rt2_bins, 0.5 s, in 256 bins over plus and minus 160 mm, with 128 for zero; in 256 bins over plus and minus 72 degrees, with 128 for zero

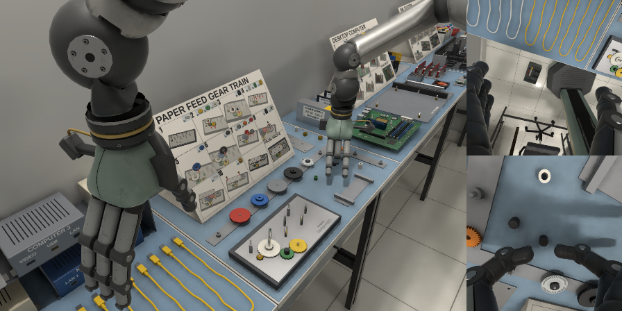R 416 -369 824, -1 4 -100, -29 96 4, 22, tips 0 -21 129, 23 102 129, 0 19 131, -23 102 129. L 474 340 1121, 0 0 -100, 0 -100 0, 126, tips 0 76 145, 23 -74 147, 0 -74 147, -23 -74 147. Base. Camera 233 533 1426, 44 -71 -55, -87 -49 -5

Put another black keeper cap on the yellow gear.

0 128 128 126 128 128 128 209 128 128 128 128 128 128 128 128 128 128 128 128 128 128 128 128 128 128 0 128 128 128 128 128 128 128 128 128 128 128 128 128 128 128
